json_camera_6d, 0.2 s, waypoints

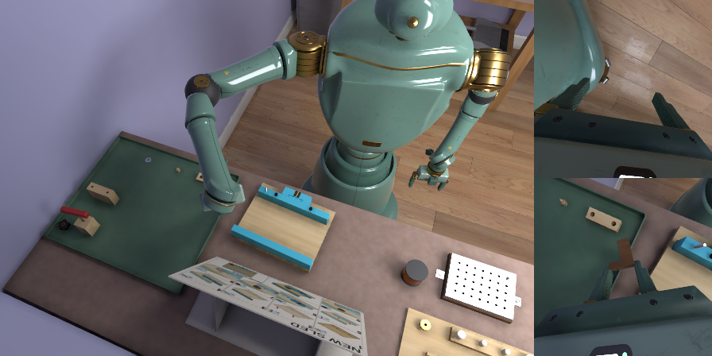R -125 65 1109, -9 13 99, 97 -23 12, 39. L 677 34 1672, 3 53 85, 99 13 -12, 110. Base. Camera 1871, -3 -53 -85
{"right": {"position": [-0.125, 0.065, 1.109], "rotation": [-0.238, -0.965, 0.108, 0.967, -0.225, 0.121], "gripper": 0.039}, "left": {"position": [0.677, 0.034, 1.672], "rotation": [0.169, -0.839, 0.517, 0.985, 0.127, -0.116], "gripper": 0.110}, "base": [0.000, 0.000, 0.000]}

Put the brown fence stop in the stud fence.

{"right": {"position": [-0.104, 0.058, 1.103], "rotation": [0.047, -0.956, 0.289, 0.998, 0.032, -0.058], "gripper": 0.029}, "left": {"position": [0.677, 0.034, 1.672], "rotation": [0.169, -0.839, 0.518, 0.985, 0.127, -0.116], "gripper": 0.110}, "base": [0.000, 0.000, 0.000]}
